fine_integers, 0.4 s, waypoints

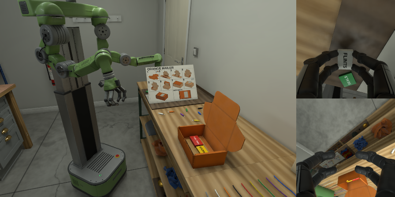R 478 -200 1060, 26 0 -97, 0 100 0, 39, tips 19 -28 131, 18 28 131, -18 28 131, -18 -28 130. L 406 533 920, 0 0 -100, 83 -56 0, 28, tips 18 21 145, 18 -23 145, -18 -23 145, -18 21 145. Base. Camera 992 -854 1464, -41 81 -42, 90 44 -2
47814,-20022,105967,19,28777,-10,3929,1882,-2765,13068,1842,2765,13058,-1842,2766,13065,-1842,-2767,13041,40560,53282,92013,-27694,-14811,-96,2789,1837,2091,14538,1842,-2299,14546,-1842,-2319,14532,-1842,2074,14534,0,0,0

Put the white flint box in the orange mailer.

47812,-20062,105947,21,28773,13,3972,1881,-2759,13069,1842,2824,13077,-1842,2792,13073,-1842,-2789,13048,41162,57196,107364,-27087,-14479,-2278,1305,1837,-1226,12773,1842,2387,11686,-1842,2353,11762,-1842,-2460,11666,-13,4,1
